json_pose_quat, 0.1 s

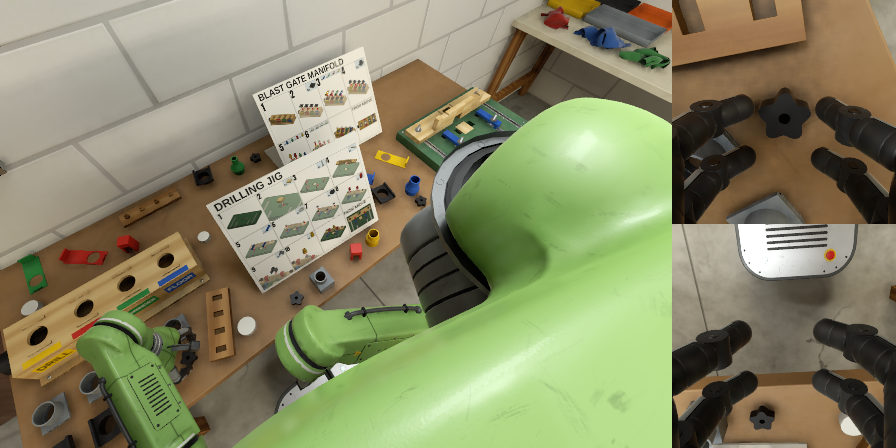R 155 -53 140, 0 0 -100, 4 100 0, 37, tips 19 -27 146, 18 26 146, -18 26 147, -18 -26 147. L 373 200 45, 0 0 -100, -82 57 0, 37, tips 19 26 146, 18 -26 147, -18 -26 146, -18 27 146. Base. Camera 84 -41 816, 40 -31 -86, -61 -79 0
{"right": {"position": [0.155, -0.053, 0.140], "rotation": [0.001, 0.018, 1.000, 0.000], "gripper": 0.037, "thumb": [0.019, -0.027, 0.146], "index": [0.018, 0.026, 0.146], "middle": [-0.018, 0.026, 0.147], "ring": [-0.018, -0.026, 0.147]}, "left": {"position": [0.373, 0.200, 0.045], "rotation": [0.001, 0.466, -0.885, 0.001], "gripper": 0.037, "thumb": [0.019, 0.026, 0.146], "index": [0.018, -0.026, 0.147], "middle": [-0.018, -0.026, 0.146], "ring": [-0.018, 0.027, 0.146]}, "base": [0.000, 0.000, 0.000]}

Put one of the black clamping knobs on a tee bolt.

{"right": {"index": [0.018, 0.026, 0.147], "middle": [-0.018, 0.027, 0.147], "ring": [-0.018, -0.026, 0.146]}, "left": {"position": [0.373, 0.200, 0.041], "gripper": 0.036, "index": [0.018, -0.026, 0.146], "middle": [-0.018, -0.027, 0.147]}}
